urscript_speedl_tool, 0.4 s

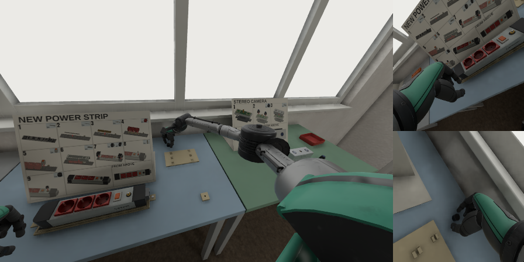R -120 493 589, -1 100 -1, -74 0 67, 19, tips 15 23 124, 15 71 125, 6 43 74, -10 40 66, -21 39 59. L -381 407 110, 0 100 0, 30 0 -95, 6, tips 15 -31 125, 16 -62 126, 6 -43 74, -10 -40 66, -21 -39 60. Base. Camera 509, 5 55 83, 100 -9 0

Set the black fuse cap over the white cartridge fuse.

speedl(in_tool([0.000, 0.000, 0.000, 0.00, 0.00, 0.00]), a=5) # right
rq_move(232) # right
set_thumb([0.001, 0.019, 0.001]) # right
set_index([0.002, -0.016, 0.001]) # right
set_middle([0.000, 0.000, 0.000]) # right
set_ring([0.000, 0.000, 0.000]) # right
set_little([0.000, 0.000, 0.000]) # right
speedl(in_tool([0.000, 0.000, 0.000, 0.00, 0.00, 0.00]), a=5) # left
rq_move(239) # left
set_thumb([0.000, 0.000, 0.000]) # left
set_index([0.000, 0.000, 0.000]) # left
set_middle([0.000, 0.000, 0.000]) # left
set_ring([0.000, 0.000, 0.000]) # left
set_little([0.000, 0.000, 0.000]) # left
set_base([0.000, 0.000, 0.000])
